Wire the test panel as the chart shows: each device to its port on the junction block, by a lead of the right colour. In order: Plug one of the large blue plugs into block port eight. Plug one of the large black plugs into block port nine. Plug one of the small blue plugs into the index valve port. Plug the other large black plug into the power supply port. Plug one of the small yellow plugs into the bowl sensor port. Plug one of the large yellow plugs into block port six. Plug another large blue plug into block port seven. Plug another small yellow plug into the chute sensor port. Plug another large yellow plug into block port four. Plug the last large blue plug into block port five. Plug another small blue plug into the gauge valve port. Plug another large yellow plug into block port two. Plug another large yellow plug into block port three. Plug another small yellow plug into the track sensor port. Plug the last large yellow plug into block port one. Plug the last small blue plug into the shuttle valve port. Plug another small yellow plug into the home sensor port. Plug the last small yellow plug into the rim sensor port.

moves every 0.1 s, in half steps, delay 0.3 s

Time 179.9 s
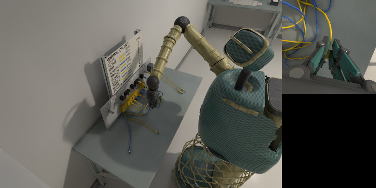C544 R509742471500600501567500426010e567628560

R461472522502572500500
R458470523500570500500
R452470528500570500500e505476483
R445474531500568500500e499482484
R434484537500556500500e489494484
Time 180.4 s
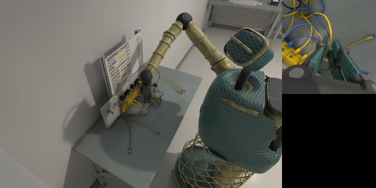C544 R499734477501600501506501400010e569621556

R427492543502538502500e481506487
R432500540502520502500
R447504531500508502500
R472504516
hold
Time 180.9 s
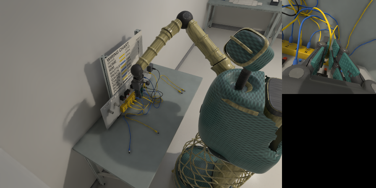C544 R483729486501600500454501411010e568618552

hold
hold
hold
hold
R493496495
